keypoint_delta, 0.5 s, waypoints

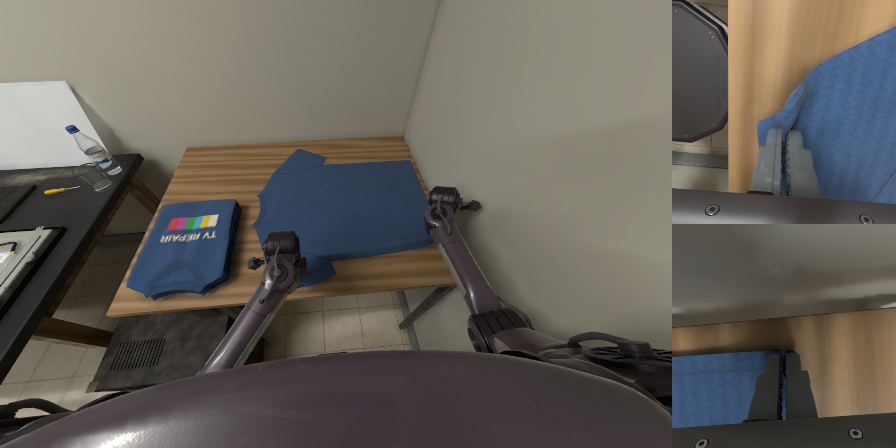R 373 664 431, 34 94 3, 9 0 -100, 3. L -125 665 267, 0 100 0, -10 0 100, 4. Base. Head -5 54. Camera 691, 0 81 58, 100 0 0

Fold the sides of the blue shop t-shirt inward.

R502500463500499495499499504 L502499462500500496499500505 B500500500
